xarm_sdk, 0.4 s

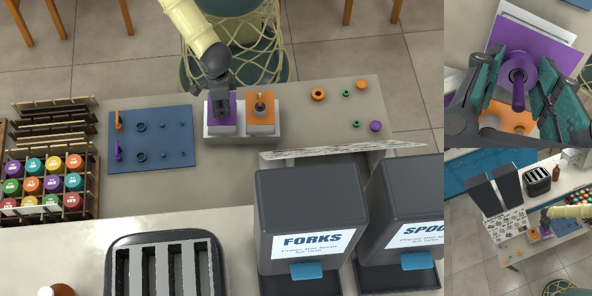R 708 -51 956, 0 0 -100, -100 -6 0, 40. Camera 1534 -13 2289, -46 -3 -89, 5 100 -5
arm.set_servo_cartesian([708.4, -51.2, 955.9, -179.8, 0.2, -86.7])
arm.set_gripper_position(304)

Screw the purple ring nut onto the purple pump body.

arm.set_servo_cartesian([708.4, -50.7, 954.5, -179.9, 0.4, -133.8])
arm.set_gripper_position(231)
